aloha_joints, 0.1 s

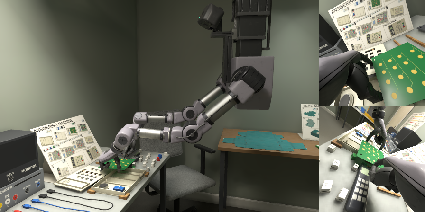R joints 45 -12 47 28 -69 -62, 654 -40 40, 4 8 -100, 44 89 9, 0, tips 33 78 94, 26 110 121, 5 40 64, -11 37 59, -27 36 54. L joints 41 -4 54 10 -58 -1, 699 187 50, -2 -20 -98, -100 7 1, 54, tips 15 1 124, 25 -93 126, 5 -44 74, -11 -40 66, -27 -38 59. Torso joints 618. Base. Camera 316 1323 543, 11 -98 -14, -99 -11 -1
[0.709, -0.063, 0.935, 0.172, -1.014, -0.022, 0.56, 0.015, 0.001, 0.124, 0.025, -0.093, 0.126, 0.005, -0.044, 0.074, -0.011, -0.040, 0.066, -0.027, -0.038, 0.059, 0.778, -0.203, 0.814, 0.492, -1.208, -1.086, 0.00, 0.033, 0.078, 0.094, 0.026, 0.110, 0.121, 0.005, 0.040, 0.064, -0.011, 0.037, 0.059, -0.027, 0.036, 0.054, 0.618, 0.000, 0.000, 0.000]

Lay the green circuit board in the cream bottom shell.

[0.711, -0.066, 0.932, 0.171, -1.012, -0.019, 0.56, 0.018, 0.001, 0.125, 0.025, -0.093, 0.125, 0.005, -0.044, 0.074, -0.011, -0.040, 0.066, -0.027, -0.038, 0.060, 0.783, -0.206, 0.807, 0.492, -1.206, -1.088, 0.00, 0.033, 0.078, 0.094, 0.027, 0.118, 0.118, 0.005, 0.040, 0.064, -0.011, 0.037, 0.059, -0.027, 0.036, 0.054, 0.618, -0.004, 0.008, -0.003]
